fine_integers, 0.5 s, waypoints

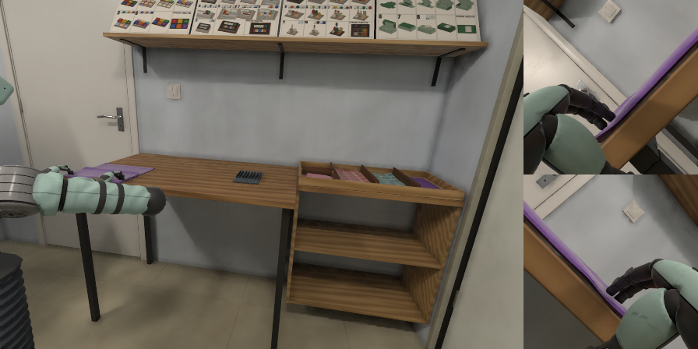R 621 -117 789, 72 0 -69, 69 0 72, 62, tips 12 3 105, 18 77 105, 4 77 105. L 622 121 790, 72 1 -69, -69 0 -72, 61, tips 12 -3 104, 18 -77 106, 4 -77 105. Base. Camera -295 -850 1158, 95 13 -27, 15 -99 6
62148,-11693,78945,17501,17506,7477,6198,1247,264,10459,1783,7723,10525,390,7722,10541,62230,12140,79041,-17500,17436,-7380,6149,1232,-288,10435,1787,-7691,10567,385,-7703,10517,0,0,0

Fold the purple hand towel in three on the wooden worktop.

60931,-11680,78945,17506,17514,7469,6092,1254,265,10460,1782,7515,10527,286,7488,10518,60815,12123,78841,-17509,17435,-7364,6092,1237,-273,10433,1779,-7635,10504,393,-7634,10520,-114,-2,0
